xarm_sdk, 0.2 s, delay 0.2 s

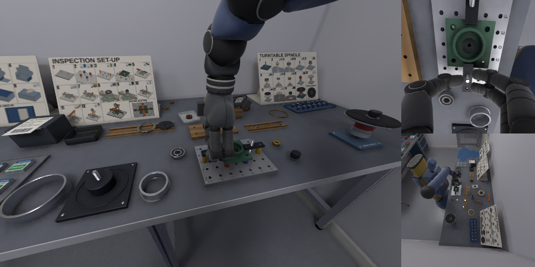R 434 -59 52, 0 4 -100, -99 -16 0, 13, tips 0 -20 159, 15 16 160, -15 16 161. Base. Head -3 34. Camera 142 -8 316, 83 -4 -56, -5 -100 0
arm.set_servo_cartesian([434.2, -58.6, 51.9, -179.7, 2.1, -80.9])
arm.set_gripper_position(73)
arm.move_thumb(0.0, -19.7, 159.2)
arm.move_index(15.2, 15.9, 159.9)
arm.move_middle(-15.2, 15.9, 160.9)
base.move(0.0, 0.0, 0.0)
head.move(-3.0, 34.1)

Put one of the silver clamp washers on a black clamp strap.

arm.set_servo_cartesian([434.2, -58.6, 51.7, -179.7, 2.1, -80.9])
arm.set_gripper_position(155)
arm.move_thumb(0.0, -26.2, 159.2)
arm.move_index(15.2, 23.7, 159.8)
arm.move_middle(-15.2, 24.4, 160.9)
